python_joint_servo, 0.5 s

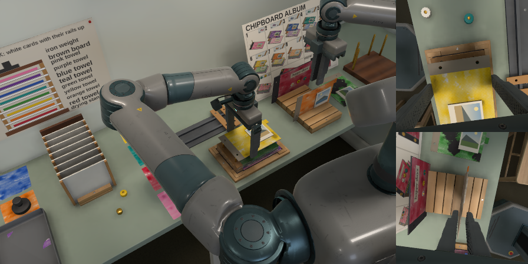R joints 97 46 -89 103 -84 94 -44, 604 -261 173, 0 1 -100, -98 -19 0, 16. L joints 96 23 -102 112 -88 79 9, 525 46 78, 0 0 -100, 98 19 0, 119. Torso joints 626. Camera -182 380 966, 66 -18 -73, -33 -94 -7
right.servo_j([1.701, 0.801, -1.560, 1.789, -1.458, 1.647, -0.771])
right.gripper.move(0.016)
left.servo_j([1.684, 0.402, -1.774, 1.953, -1.540, 1.380, 0.156])
left.gripper.move(0.119)
torso.move(0.626)

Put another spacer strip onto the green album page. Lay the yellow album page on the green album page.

left.servo_j([1.660, 0.414, -1.788, 1.961, -1.568, 1.368, 0.156])
left.gripper.move(0.113)
